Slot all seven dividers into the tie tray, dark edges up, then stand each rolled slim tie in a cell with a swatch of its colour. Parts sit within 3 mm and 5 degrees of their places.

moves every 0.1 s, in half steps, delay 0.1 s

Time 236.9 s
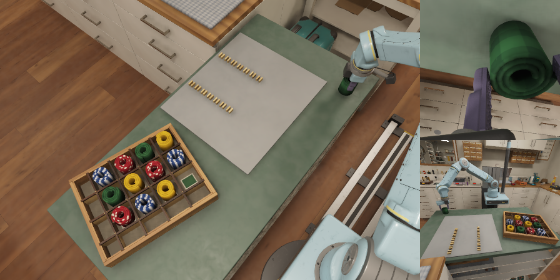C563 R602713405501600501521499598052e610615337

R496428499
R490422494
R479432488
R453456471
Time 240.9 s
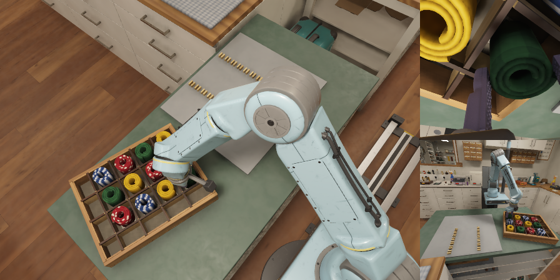C563 R466712321500600501521499598052e521600316

hold
R500504500
R500506500
R500506500
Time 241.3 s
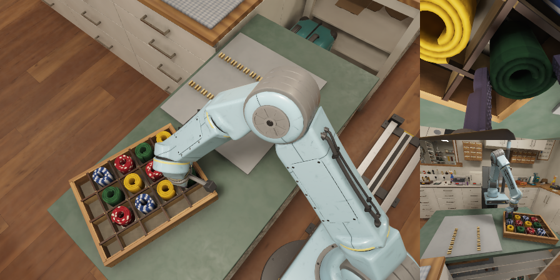C563 R466712321500600501521499598052e520601316

R500506500
hold
hold
hold
R500500500500500500514
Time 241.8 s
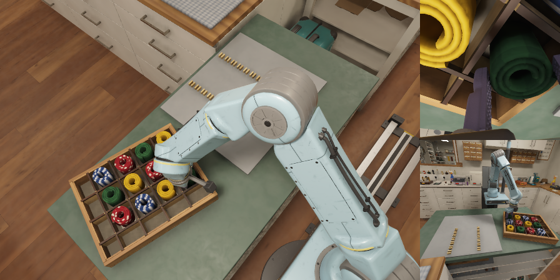C563 R466713321501600501521499598052e520601316

R500500500500500500509
hold
hold
hold
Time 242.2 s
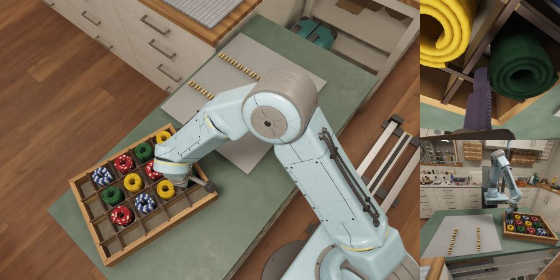C563 R466713321501600501521499598061e520601316

hold
R499496497
R500490496
R500478496
R501464498
R504446501
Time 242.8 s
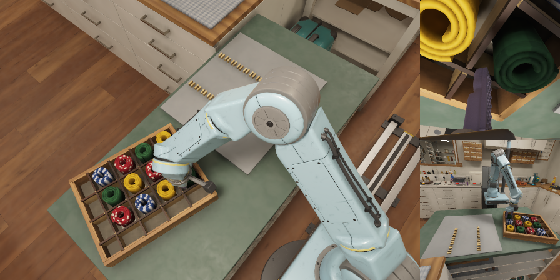C563 R466710320501600501521499598061e522598314

R512436507500500500505
R536440518
R559450531498500499504
R573458539
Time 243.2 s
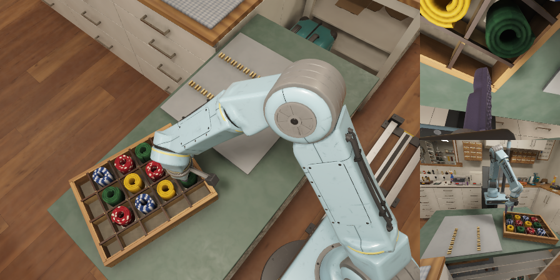C563 R472697323500600501522499598066e533590312

R580460543
R578462543
R580462543500500500504e571472493
R580462542
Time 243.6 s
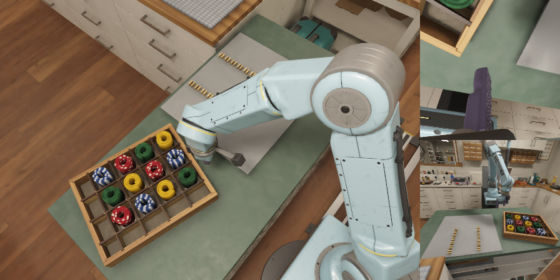C563 R489688332500600500522500598066e549583310

R578464543500500500505
R567468537
R557474530
R543482523
